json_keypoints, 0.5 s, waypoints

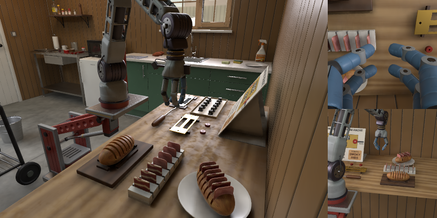R 757 -225 203, 0 1 -100, 0 100 1, 20, tips 18 -18 146, 18 17 146, -18 17 146, -18 -17 146. Camera 1030 -850 446, -42 83 -37, 89 45 1
{"arm": {"points": [757.4, -225.7, 322.9, 757.0, -244.8, 202.8, 757.0, -205.3, 203.0], "thumb": [18.4, -18.4, 146.0], "index": [18.4, 17.1, 145.5], "middle": [-18.4, 17.0, 145.7], "ring": [-18.4, -17.1, 145.5]}}

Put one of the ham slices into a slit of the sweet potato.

{"arm": {"points": [780.2, -265.8, 246.0, 780.2, -287.0, 126.0, 780.2, -244.7, 125.9], "thumb": [18.4, -19.1, 146.4], "index": [18.4, 19.3, 146.0], "middle": [-18.4, 19.2, 146.1], "ring": [-18.4, -19.3, 146.0]}}
